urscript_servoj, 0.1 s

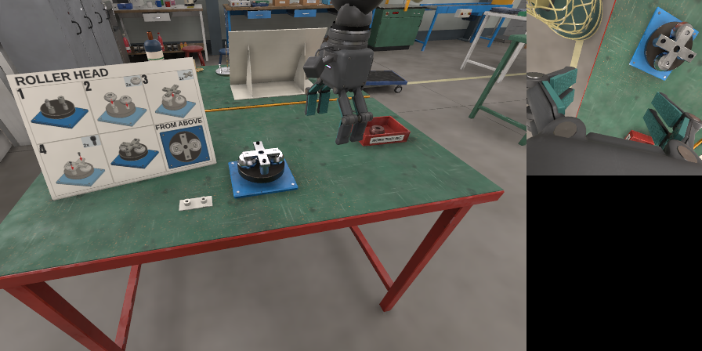R joints 164 40 37 119 -43 -77 126, 556 -210 1026, 0 0 -100, 98 18 0, 112. Torso joints 406. Camera 135 -13 1265, 76 -11 -64, -14 -99 0
servoj([2.8541, 0.7008, 0.6439, 2.0730, -0.7478, -1.3405, 2.2052])
rq_move(0)
set_torso([0.406])

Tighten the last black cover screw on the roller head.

halt
